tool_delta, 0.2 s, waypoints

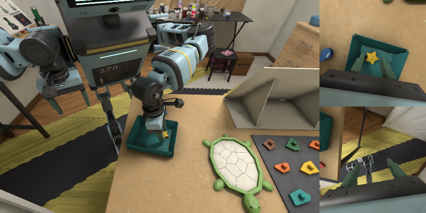R -294 371 369, 0 100 1, -87 0 -49, 80. L 21 474 332, 25 97 -3, -15 1 -99, 45. Base. Camera 1300, 1 70 71, 100 -2 0

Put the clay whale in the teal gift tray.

R500500499500501500500 L505490476500499500500 B500500500
